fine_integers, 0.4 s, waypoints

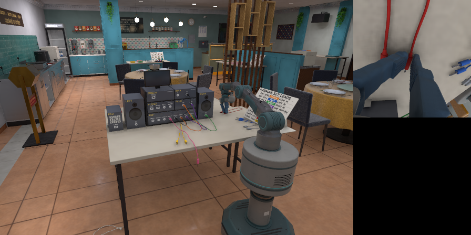R 714 -14 817, -36 -1 -93, -87 -35 34, 11. Base. Camera -1085 862 1511, 91 -20 -36, -21 -98 -1
71401,-1429,81676,23768,-16427,-4347,1062,0,0,0

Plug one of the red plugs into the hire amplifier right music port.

71401,-1439,81347,23708,-16538,-4357,1036,19,7,1
